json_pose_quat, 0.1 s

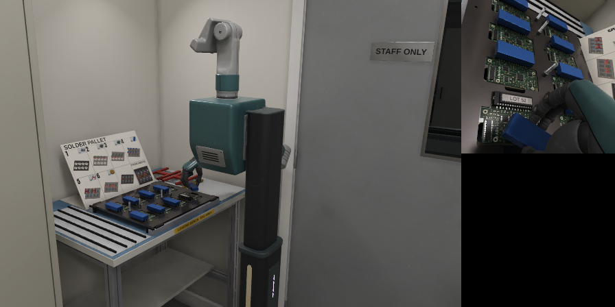R 429 -285 70, 0 0 -100, 47 88 0, 25, tips 15 25 124, 23 65 125, 6 65 125, -10 42 56, -22 42 51. Base. Camera -653 1017 669, 54 -80 -26, -83 -56 2
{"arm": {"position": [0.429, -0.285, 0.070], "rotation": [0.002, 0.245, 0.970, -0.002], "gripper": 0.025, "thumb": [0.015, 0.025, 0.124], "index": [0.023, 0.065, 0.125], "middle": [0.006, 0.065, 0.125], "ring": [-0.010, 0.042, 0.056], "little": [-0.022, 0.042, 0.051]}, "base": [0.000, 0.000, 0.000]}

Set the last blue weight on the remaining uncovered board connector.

{"arm": {"position": [0.423, -0.255, 0.070], "rotation": [0.001, 0.105, 0.994, 0.000], "gripper": 0.010, "thumb": [0.016, 0.041, 0.120], "index": [0.022, 0.057, 0.123], "middle": [0.006, 0.057, 0.122], "ring": [-0.010, 0.042, 0.057], "little": [-0.022, 0.042, 0.050]}}
